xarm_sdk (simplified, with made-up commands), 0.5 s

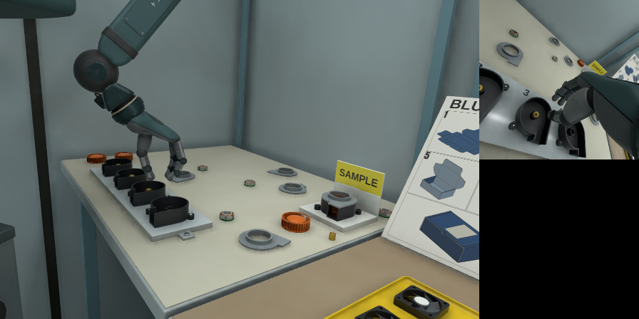R 249 -182 70, 1 -1 -100, 68 -74 1, 22, tips 15 29 124, 24 66 126, 6 66 125. Base. Camera -354 -562 286, 92 31 -24, 33 -94 5
arm.set_servo_cartesian([249.1, -181.6, 70.5, 179.5, 0.0, 42.7])
arm.set_gripper_position(195)
arm.move_thumb(15.5, 29.0, 124.4)
arm.move_index(24.4, 65.7, 125.7)
arm.move_middle(6.2, 66.5, 125.3)
base.move(0.0, 0.0, 0.0)

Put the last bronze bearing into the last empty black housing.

arm.set_servo_cartesian([248.3, -302.3, 74.6, 179.9, 0.1, 29.2])
arm.set_gripper_position(202)
arm.move_thumb(15.6, 28.7, 124.4)
arm.move_index(24.4, 65.8, 125.7)
arm.move_middle(6.0, 66.2, 125.1)
